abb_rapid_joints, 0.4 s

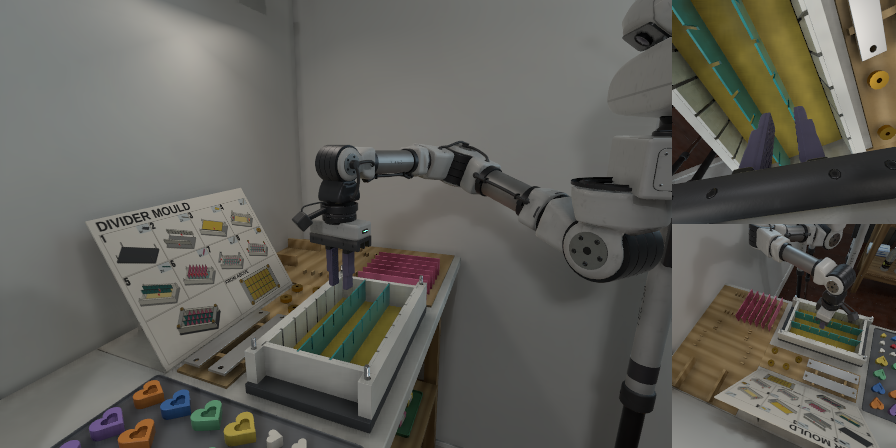R joints 44 107 -81 110 -71 93 -9, 678 110 122, 0 0 -100, 98 -22 0, 22. Torso joints 582. Base. Camera 401 711 397, 42 -88 -24, -91 -42 -3
MoveAbsJ [43.5,107.0,-80.6,109.8,-71.0,92.5,-9.4], vmax, fine, tool0;
g_MoveTo 22.4;
Set_torso [581.8];
Set_base [0.0,0.0,0.0];

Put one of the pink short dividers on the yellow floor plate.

MoveAbsJ [47.0,109.4,-80.3,110.1,-68.7,91.9,4.3], vmax, fine, tool0;
g_MoveTo 20.4;
